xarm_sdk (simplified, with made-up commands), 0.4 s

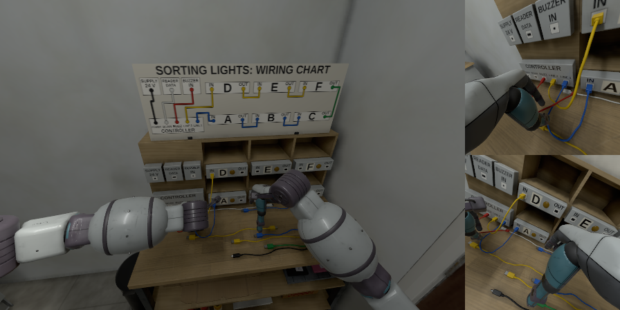R 642 -92 169, -1 17 -99, 99 12 1, 83, tips 21 -13 152, 22 125 154, 9 55 93. L 669 170 78, 25 -10 -96, -61 -79 -7, 10, tips 21 -36 153, 24 -79 155, 9 -54 92. Base. Head 0 29. Camera 156 0 696, 88 0 -48, 0 -100 0
right.set_servo_cartesian([642.1, -91.6, 168.7, 179.7, -9.9, 96.9])
right.set_gripper_position(593)
right.move_thumb(21.2, -13.4, 151.6)
right.move_index(21.7, 125.1, 154.2)
right.move_middle(8.7, 54.8, 92.6)
left.set_servo_cartesian([669.3, 170.4, 78.5, -175.7, -15.1, -38.7])
left.set_gripper_position(72)
left.move_thumb(21.4, -36.4, 153.3)
left.move_index(23.7, -79.5, 155.1)
left.move_middle(8.7, -54.4, 92.5)
base.move(0.0, 0.0, 0.0)
head.move(-0.1, 28.7)

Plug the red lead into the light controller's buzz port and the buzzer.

right.set_gripper_position(596)
right.move_thumb(21.1, -13.6, 151.6)
right.move_index(21.1, 129.3, 152.3)
right.move_middle(8.7, 54.8, 92.7)
left.set_gripper_position(0)
left.move_thumb(21.5, -43.8, 153.3)
left.move_index(24.6, -70.8, 155.2)
left.move_middle(8.7, -54.5, 91.8)
